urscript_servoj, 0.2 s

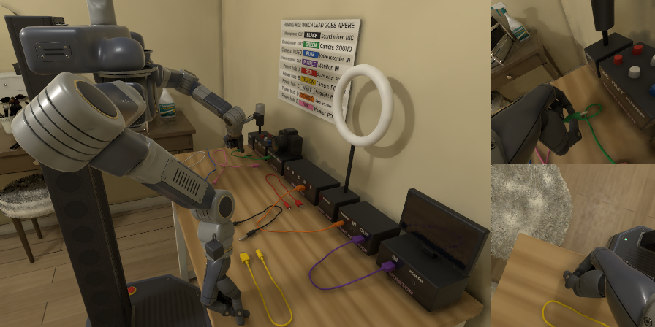R joints 97 94 -141 113 -133 51 50, 252 -495 26, 61 -35 -71, -77 -3 -64, 0, tips 30 55 118, 19 39 121, 6 45 63, -10 43 56, -22 42 51. L joints 46 72 -113 93 -139 95 -23, 476 299 38, 25 -1 -97, 7 -100 3, 1, tips 17 -35 106, 19 -56 108, 7 -45 63, -11 -43 56, -22 -42 51. Torso joints 581. Base. Camera 131 -900 567, 27 87 -43, 96 -29 0
servoj([1.6958, 1.6405, -2.4531, 1.9801, -2.3180, 0.8838, 0.8802]) # right
rq_move(255) # right
set_thumb([0.030, 0.055, 0.118]) # right
set_index([0.019, 0.039, 0.121]) # right
set_middle([0.006, 0.045, 0.063]) # right
set_ring([-0.010, 0.043, 0.056]) # right
set_little([-0.022, 0.042, 0.051]) # right
servoj([0.8019, 1.2601, -1.9650, 1.6275, -2.4195, 1.6599, -0.3927]) # left
rq_move(252) # left
set_thumb([0.017, -0.035, 0.106]) # left
set_index([0.019, -0.056, 0.108]) # left
set_middle([0.007, -0.045, 0.063]) # left
set_ring([-0.011, -0.043, 0.056]) # left
set_little([-0.022, -0.042, 0.051]) # left
set_torso([0.581])
set_base([0.000, 0.000, 0.0000])

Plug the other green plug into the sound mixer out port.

set_thumb([0.022, 0.077, 0.105]) # right
set_index([0.025, 0.015, 0.102]) # right
set_ring([-0.011, 0.043, 0.055]) # right
set_little([-0.021, 0.042, 0.051]) # right
servoj([0.7912, 1.2427, -1.9441, 1.5645, -2.3959, 1.6531, -0.3871]) # left
rq_move(254) # left
set_thumb([0.019, -0.045, 0.100]) # left
set_index([0.020, -0.045, 0.102]) # left
set_base([0.000, 0.000, -0.0001])
